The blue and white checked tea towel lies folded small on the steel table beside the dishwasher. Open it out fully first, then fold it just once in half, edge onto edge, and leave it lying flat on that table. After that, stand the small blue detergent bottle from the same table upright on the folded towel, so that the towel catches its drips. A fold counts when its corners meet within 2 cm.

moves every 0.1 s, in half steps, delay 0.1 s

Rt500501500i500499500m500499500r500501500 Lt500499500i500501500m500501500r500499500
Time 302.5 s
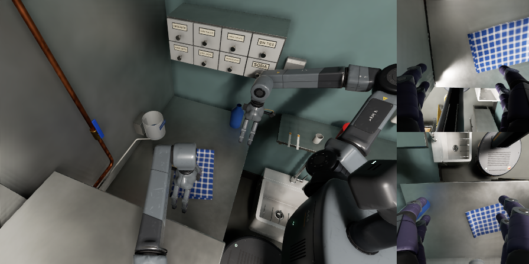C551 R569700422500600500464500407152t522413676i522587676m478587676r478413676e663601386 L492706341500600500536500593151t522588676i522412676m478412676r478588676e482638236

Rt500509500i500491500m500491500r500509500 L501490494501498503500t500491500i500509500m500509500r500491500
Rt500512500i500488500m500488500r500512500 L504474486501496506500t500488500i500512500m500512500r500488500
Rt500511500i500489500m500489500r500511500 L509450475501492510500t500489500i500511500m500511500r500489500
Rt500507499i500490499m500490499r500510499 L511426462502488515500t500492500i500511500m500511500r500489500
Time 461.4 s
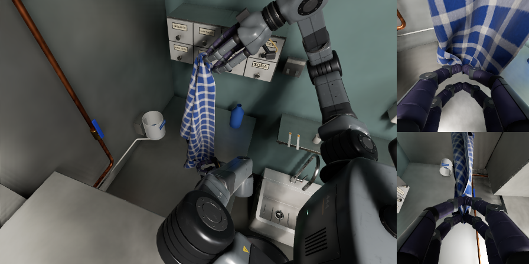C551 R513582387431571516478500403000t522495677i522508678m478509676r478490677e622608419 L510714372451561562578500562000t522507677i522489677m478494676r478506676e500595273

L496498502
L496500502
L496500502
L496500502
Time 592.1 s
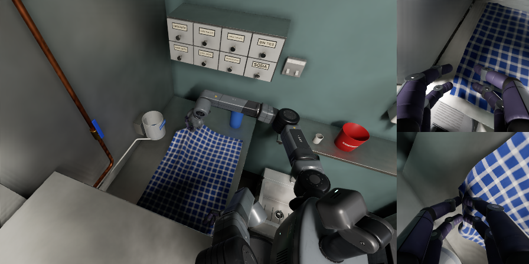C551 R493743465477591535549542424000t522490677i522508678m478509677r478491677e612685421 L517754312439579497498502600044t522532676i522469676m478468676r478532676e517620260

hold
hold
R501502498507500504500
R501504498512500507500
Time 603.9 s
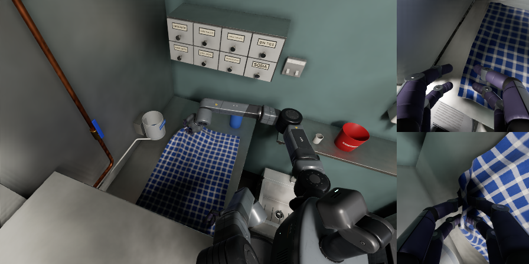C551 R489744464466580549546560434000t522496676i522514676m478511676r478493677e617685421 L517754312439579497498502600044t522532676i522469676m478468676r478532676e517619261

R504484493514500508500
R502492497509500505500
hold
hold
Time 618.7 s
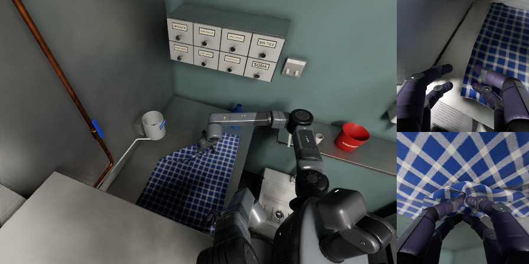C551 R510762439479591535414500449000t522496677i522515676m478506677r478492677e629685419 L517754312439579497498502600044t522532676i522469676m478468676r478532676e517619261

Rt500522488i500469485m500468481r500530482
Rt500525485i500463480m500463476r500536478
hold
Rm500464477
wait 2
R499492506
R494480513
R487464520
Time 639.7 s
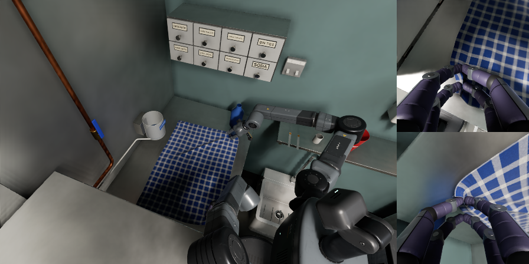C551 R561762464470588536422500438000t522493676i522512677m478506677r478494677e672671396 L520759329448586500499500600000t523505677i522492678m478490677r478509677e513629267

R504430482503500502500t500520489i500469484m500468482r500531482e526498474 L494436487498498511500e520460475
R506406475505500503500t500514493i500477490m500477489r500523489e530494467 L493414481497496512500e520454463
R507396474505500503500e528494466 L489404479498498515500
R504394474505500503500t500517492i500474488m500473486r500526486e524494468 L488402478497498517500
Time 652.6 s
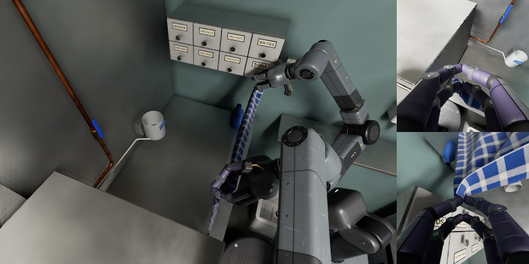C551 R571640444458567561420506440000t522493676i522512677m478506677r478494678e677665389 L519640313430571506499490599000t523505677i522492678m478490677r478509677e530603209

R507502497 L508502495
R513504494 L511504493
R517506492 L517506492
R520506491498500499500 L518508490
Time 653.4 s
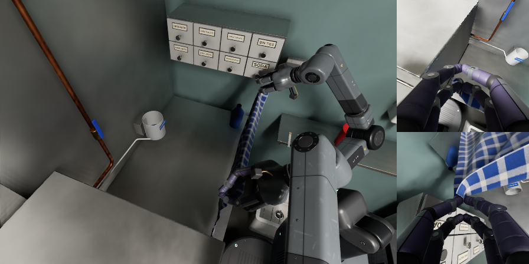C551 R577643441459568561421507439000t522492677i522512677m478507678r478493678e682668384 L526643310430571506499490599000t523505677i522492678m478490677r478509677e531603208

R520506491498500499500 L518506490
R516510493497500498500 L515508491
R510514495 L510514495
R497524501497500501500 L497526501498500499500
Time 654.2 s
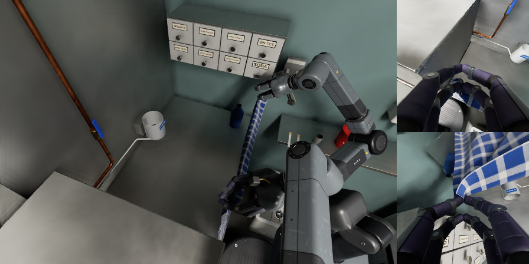C551 R574656441458572556421503438000t522492677i522512677m478507678r478493678e684671382 L523656310429570503498493600000t523505677i522492678m478490677r478509677e529603210

R446566523494500499500 L448566524494498506500
R443566524493500496500t500516493i500476489m500475487r500525487e478494531 L446566523494498506500
R441568523493498496500t500514493i500478490m500477488r500523488e474496535 L446568523494498506500
R442568525492498498500i500477490 L445568525494498506500
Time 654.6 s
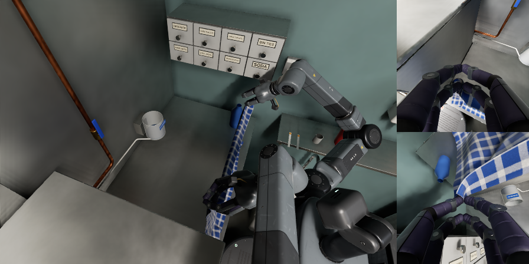C551 R563669446460575552422501438000t522492677i522512677m478507678r478493678e681670386 L513669315427568499496498600000t523505677i522492678m478490677r478509677e526604216

R444568526492500498500t500517492i500474488m500473486r500527486 L445568525494498506500
R443566524493500496500t500519490i500471485m500470483r500530483 L443566524494498506500e486508545
R441564523495500497500t500522489i500468483m500467481r500533481 L443566524497498505500e487510544
R439562523495500497500t500520489i500469484m500469482r500531482 L440564524498498503500e481516542
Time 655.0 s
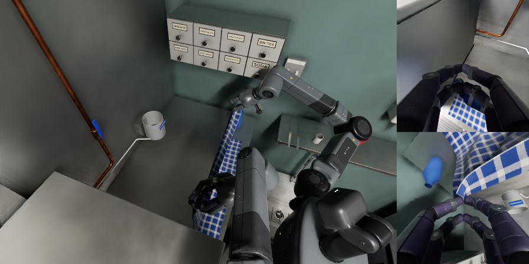C551 R550685451462579547422500437000t522493677i522512677m478506678r478494678e673668394 L500684320424565494494502600000t523505677i522492678m478490677r478509677e522606227

R438562525496500495500t500521489i500468483m500467481r500533481 L440562524498500503500e478520540
R437564527496500495500t500520489i500469484m500469482r500531482 L439562526e477520537
R438562525495500497500t500517492i500474488m500474486r500526486 L438562525499500502500
R440560524497500498500t500519490i500471485m500470483r500530483 L439560523
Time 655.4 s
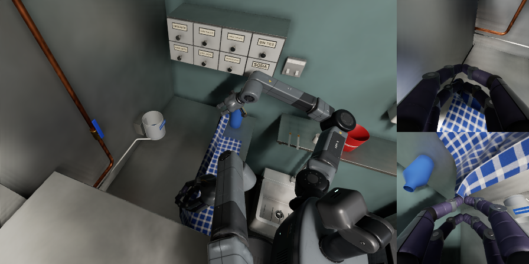C551 R534701457465583543422500437000t522493677i522512677m478506678r478494678e658670406 L484700326423563492493504600000t523505677i522492678m478490677r478509677e516612238

R443558524497500498500t500521489i500468483m500467481r500533481 L444558522499500502500
R456544518497500498500t500524487i500465480m500464478r500536478 L456544518
R472528511498500499500t500526486i500462478m500461476r500539476 L471528513501500503500
R488512504t500523487i500465480m500465478r500536478 L488512504
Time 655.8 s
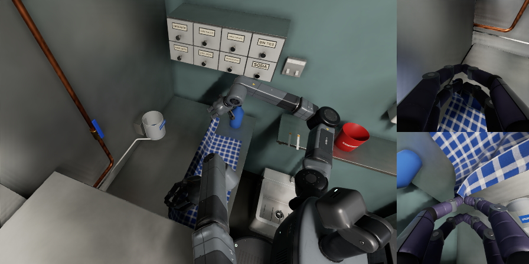C551 R525711461467585541422500438000t522493677i522512677m478506678r478494678e650673412 L475710330422562491492505600000t523505677i522492678m478490677r478509677e512616244

R498500499t500517491i500473487m500473485r500527485
Rt500513494i500479491m500479490r500521490
hold
hold
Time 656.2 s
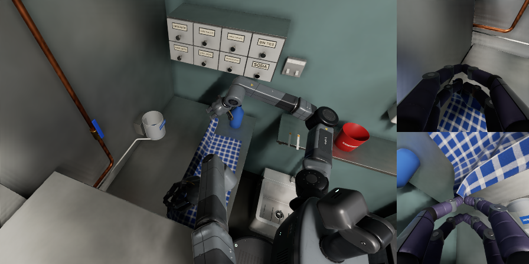C551 R524712462467585541422500437000t522492677i522512677m478507678r478493678e648674412 L474711330422562491492505600000t523505677i522492678m478490677r478509677e512617245

L499500502
hold
hold
hold
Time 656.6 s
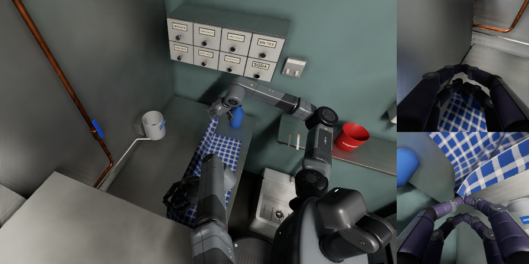C551 R524712462467585541422500437000t522492677i522512677m478507678r478493678e648674412 L474711330422562491492505600000t523505677i522492678m478490677r478509677e512617245

hold
hold
hold
hold
hold
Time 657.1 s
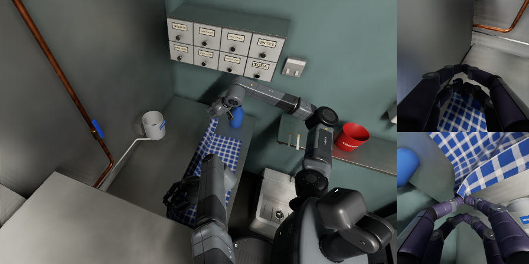C551 R524712462467585541422500437000t522492677i522512677m478507678r478493678e648674412 L474711330422562491492505600000t523505677i522492678m478490677r478509677e512617245

hold
hold
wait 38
Le508494502
Le526482507
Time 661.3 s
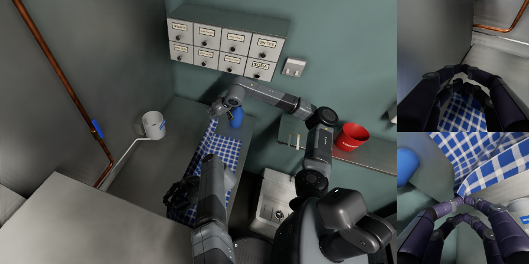C551 R524712462467585541422500437000t522492677i522512677m478507678r478493678e648674412 L474711330422562491492505600000t523505677i522492678m478490677r478509677e512617245

Le542472512
Le548468513
Le552470515
Le552472515
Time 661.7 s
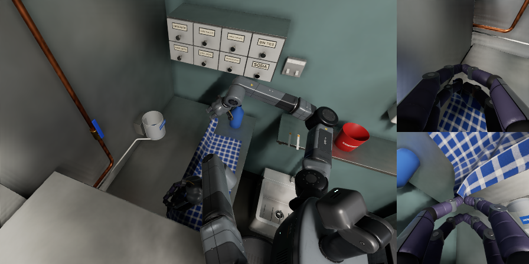C551 R524712462467585541422500437000t522492677i522512677m478507678r478493678e648674412 L474711330422561491492505600000t523505677i522492678m478490677r478509677e520612248

Le552474515
Le538482511
hold
hold
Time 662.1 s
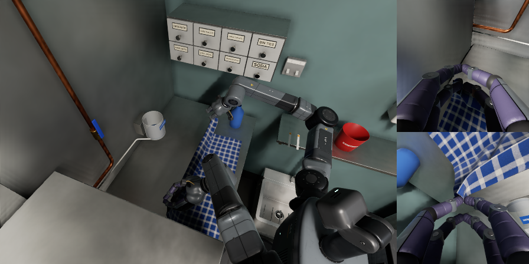C551 R524712462467585541422500437000t522492677i522512677m478507678r478493678e648674412 L474711330422561491492505600000t523505677i522492678m478490677r478509677e530607251

hold
hold
hold
R509506496 L513506494e489504495
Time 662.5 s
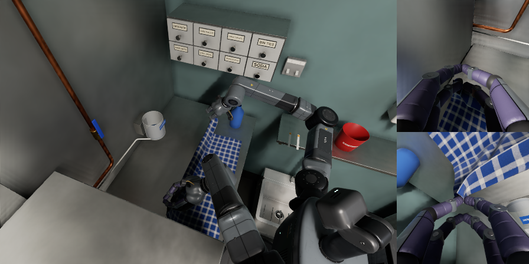C551 R524712462467585541422500437000t522492677i522512677m478507678r478493678e648674412 L474711330422562491492505600000t523505677i522492678m478490677r478509677e530607251

R520512494498500499500 L529514487498500499500e471512489
R532522489 L548522480499500497500e459518486
R543530484498500499500 L564528476e476512493
R551534482498500496500 L573534472501500498500e500502504
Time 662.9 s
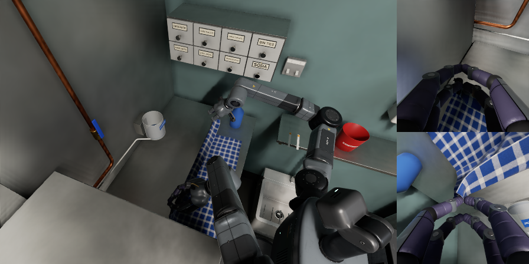C551 R528715461467585541422500438000t522492677i522512677m478507678r478493678e653672410 L480714328423563491493505600000t523505677i522492678m478490677r478509677e525609249

R554536484t500515493i500477490m500477488r500523488 L576536472500500496500e510498511
R554542484497500498500e544484466 L572540474500500493500
R555550482t500513494i500479491m500478489r500522489e544488463 L567548475500500493500
R554554481497498498500 L560556476499502490500
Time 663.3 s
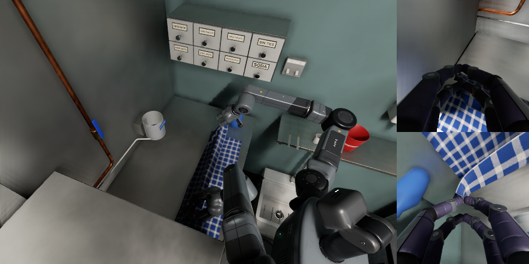C551 R541725456469586539422500438000t522492677i522511677m478507678r478493678e665667401 L499723322425565492493504600000t523505677i522492678m478490677r478509677e526609252

R554558481495498497500 L557560476501504487500
R553560483 L554560477501504487500
R550560484497500498500 L550562479501502487500
R541560487t500515493i500477490m500477488r500523488 L540560485500502488500
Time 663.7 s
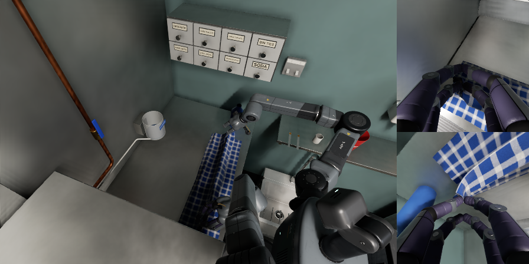C551 R553738452470588537422500437000t522492677i522511677m478507678r478493678e673663393 L512737317430572495496504600000t523505677i522492678m478490677r478509677e524613257

R531558491t500513494i500479491m500478489r500522489e511496486 L528558489502502489500
R524556491e508502491 L521558492504502490500
R520552494 L519554493504500490500
R515540495 L514540492502500492500
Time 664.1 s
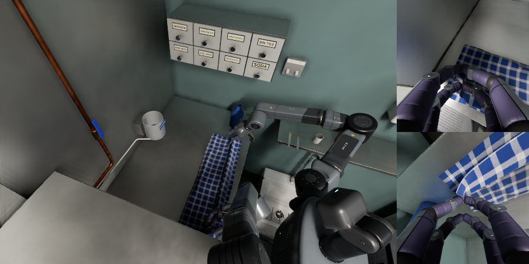C551 R560751450470588536422500437000t522492677i522511677m478507678r478493678e675663391 L518751315436577497498502600000t523505677i522492678m478490677r478509677e522618263

R509526496 L508526495501500494500
R507512497 L504512498
L501504498
R500498500 L501500498
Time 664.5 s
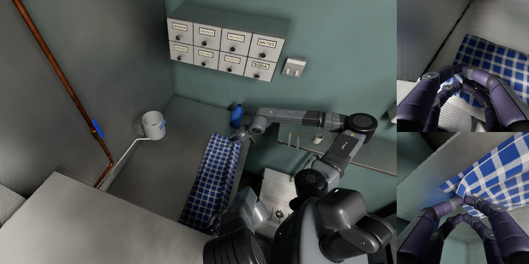C551 R562756450470588536422500437000t522492677i522511677m478507678r478493678e675662390 L520756314438579497497502600000t523505677i522492678m478490677r478509677e521620265

hold
hold
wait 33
R498498499 L498498499
R492488502 L493488503499500502500
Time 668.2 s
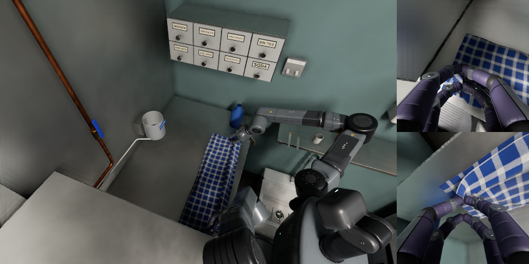C551 R562756450470588536422500437000t522492677i522511677m478507678r478493678e675662390 L520756314439579497497502600000t523505677i522492678m478490677r478509677e521619264

R485474505 L484474507498500503500
R475454506 L472454511498500508500e509478477
R463438510 L461438514496498510500e512474470
R457434513 L455434517496498510500e508476468
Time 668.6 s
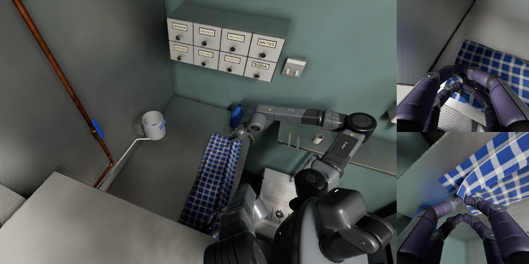C551 R558748451470588536422500437000t522492677i522511677m478507678r478493678e673663393 L515748316435576496497503600000t523505677i522492678m478490677r478509677e522615259

R450436516502500501500 L451436519498498511500
R445438520503500502500 L447440521498498511500
R444440519503500502500 L444440522500496512500
R442444518503500502500e460524539 L442442521500496512500
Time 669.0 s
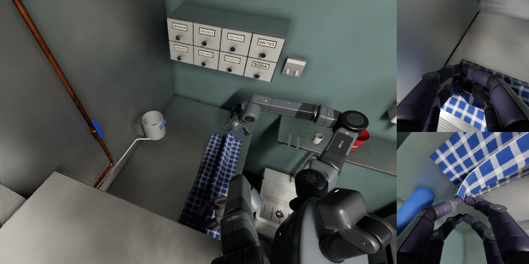C551 R546734455469588537422500437000t522492677i522511677m478507678r478493678e666666400 L504733320430571493495504600000t523505677i522492678m478490677r478509677e523612253

R441446520503500502500 L441444520498498511500
R437450522503500502500 L437450522499498509500
R435456521503502502500 L433454525499498509500
R435458521505502503500 L433456525499500509500
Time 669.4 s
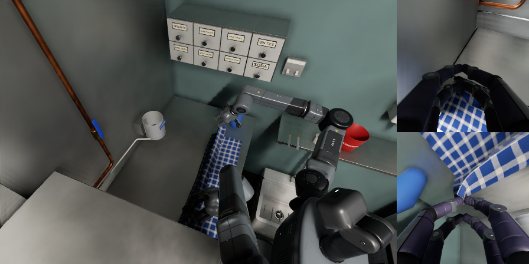C551 R535724459468587538422500437000t522492677i522511677m478507678r478493678e658670407 L492723324426567492493505600000t523505677i522492678m478490677r478509677e523610250

R438460521 L434458523500500507500
R449468518503500502500 L446466519499500506500e502498497
R465478511 L464476513500502504500
R494494501 L496494502
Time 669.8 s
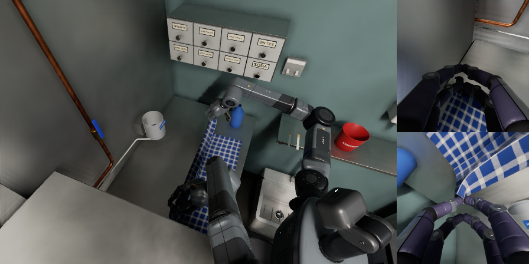C551 R520715464467585540422500437000t522492677i522511677m478507678r478493678e643676415 L477713329423563491492505600000t523505677i522492678m478490677r478509677e522610249

R522512490 L524512491500500500500
R547528482500500500500 L549528481501500498500
R560536478498500499500 L562538475502500497500
R563540478t500515493i500477490m500477488r500523488 L565542474500500496500
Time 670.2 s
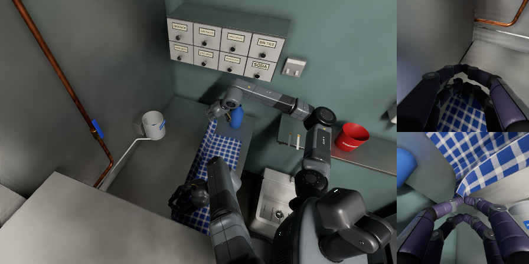C551 R524718462467585541422500438000t522492677i522511677m478507678r478493678e649674412 L481716328423563491493505600000t523505677i522492678m478490677r478509677e523610249

R560540478497498498500t500517492i500474488m500473486r500527486e555480464 L561542477
R545530483t500515493i500477490m500477488r500523488 L547532482500500496500
R531520488t500517492i500474488m500473486r500527486 L533522488
R516510493t500516492i500476489m500475487r500525487 L516512493
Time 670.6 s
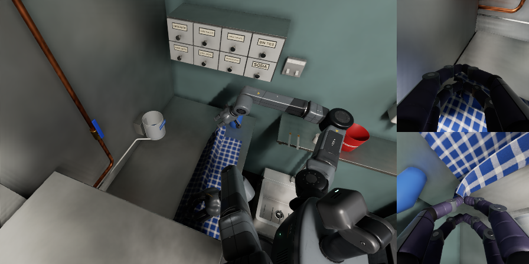C551 R537726458468586540422500437000t522492677i522511677m478507678r478493678e661669405 L494724323424565492493504600000t523505677i522492678m478490677r478509677e524610252

Rt500513494i500479491m500479489r500522489
R498500499498500499500
hold
hold
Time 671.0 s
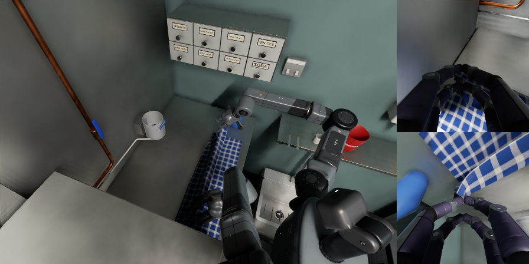C551 R539727457468586539422500437000t522492677i522511677m478507678r478493678e662668403 L497726323425566492493504600000t523505677i522492678m478490677r478509677e524611253

R500498500
hold
hold
hold
